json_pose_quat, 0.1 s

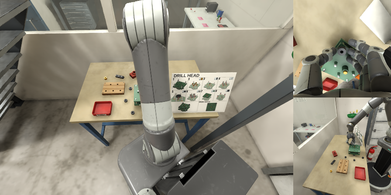R 457 -276 125, 0 0 -100, -100 0 0, 31, tips 0 -28 176, 30 26 178, 0 26 178, -30 25 178. Base. Head -36 55. Camera -2 114 795, 46 -34 -82, -59 -81 0
{"arm": {"position": [0.457, -0.276, 0.125], "rotation": [0.001, -0.706, 0.708, 0.001], "gripper": 0.031, "thumb": [0.000, -0.028, 0.176], "index": [0.030, 0.026, 0.178], "middle": [0.000, 0.026, 0.178], "ring": [-0.030, 0.025, 0.178]}, "base": [0.000, 0.000, 0.000], "head": [-0.629, 0.960]}

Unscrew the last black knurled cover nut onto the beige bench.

{"arm": {"rotation": [0.001, -0.521, 0.853, 0.001], "gripper": 0.026, "thumb": [0.000, -0.023, 0.176], "index": [0.030, 0.021, 0.178], "middle": [0.000, 0.022, 0.178], "ring": [-0.030, 0.021, 0.178]}}
